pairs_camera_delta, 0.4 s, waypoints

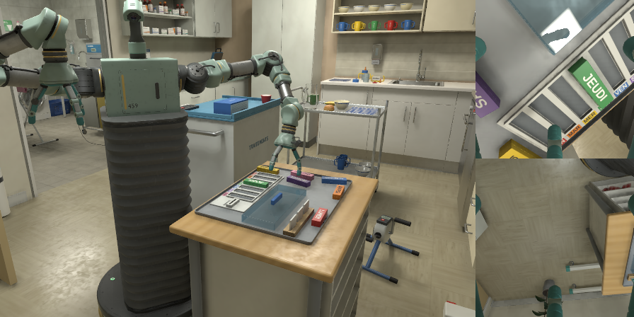R -487 -117 980, 0 95 31, 93 -12 35, 142, tips 0 -82 147, 71 41 147, -71 41 147. L 178 43 1447, -20 98 3, -57 -9 -82, 138, tips 0 77 147, 67 -39 147, -67 -39 147. Base. Camera 584, 0 -95 -31

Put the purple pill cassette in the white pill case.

R: position x=+0 y=+0 z=+0 | L: position x=+79 y=+2 z=+16 rotation rx=-0.5 ry=+5.6 rz=+2.5 grip=-1 thumb thumb_x=+0 thumb_y=+0 thumb_z=+0 index index_x=-1 index_y=+0 index_z=+0 middle middle_x=+0 middle_y=+0 middle_z=+0 | base forward=+0 left=+0 turn_left=+0.0
